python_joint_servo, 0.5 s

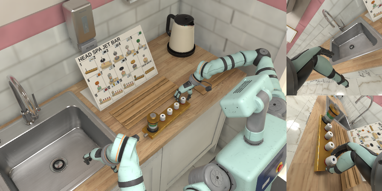R joints 95 72 -72 119 106 -61 32, 485 -109 52, -1 -2 -100, 57 82 -2, 34, tips 12 15 105, 20 62 106, 6 62 105. L joints 133 125 -77 114 136 -125 83, 356 478 272, 1 1 -100, -91 -42 -1, 81, tips 13 10 103, 18 -89 104, 3 -90 105. Torso joints 179. Base. Camera -88 690 1118, 50 -46 -73, -68 -73 -1
right.servo_j([1.652, 1.260, -1.261, 2.073, 1.854, -1.059, 0.551])
right.gripper.move(0.034)
right.move_thumb(0.012, 0.015, 0.105)
right.move_index(0.020, 0.062, 0.106)
right.move_middle(0.006, 0.062, 0.105)
left.servo_j([2.316, 2.178, -1.338, 1.998, 2.378, -2.181, 1.452])
left.gripper.move(0.081)
left.move_thumb(0.013, 0.010, 0.103)
left.move_index(0.018, -0.089, 0.104)
left.move_middle(0.003, -0.090, 0.105)
torso.move(0.179)
base.move(0.000, 0.000, 0.000)

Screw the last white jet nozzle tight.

right.servo_j([1.561, 1.035, -1.108, 1.642, 2.646, -1.601, -0.590])
right.gripper.move(0.032)
right.move_thumb(0.013, 0.018, 0.104)
right.move_index(0.020, 0.061, 0.106)
right.move_middle(0.006, 0.060, 0.105)
left.servo_j([2.316, 2.179, -1.337, 1.999, 2.378, -2.182, 1.452])
